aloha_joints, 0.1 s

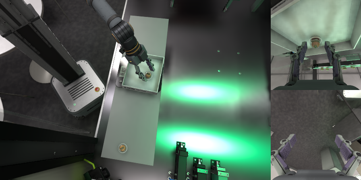R joints -18 83 89 84 -72 -1, 394 -548 174, 0 0 -100, 0 100 0, 106. L joints -3 21 95 10 -62 23, 520 362 55, 49 16 -86, -31 95 0, 52. Torso joints 869. Camera 755 146 717, -29 17 -94, 59 81 -3
[-0.061, 0.374, 1.656, 0.173, -1.081, 0.399, 0.49, -0.321, 1.456, 1.554, 1.462, -1.249, -0.017, 1.00, 0.869]

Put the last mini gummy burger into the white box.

[-0.062, 0.382, 1.678, 0.179, -1.102, 0.404, 0.49, -0.321, 1.456, 1.554, 1.462, -1.248, -0.017, 1.00, 0.869]
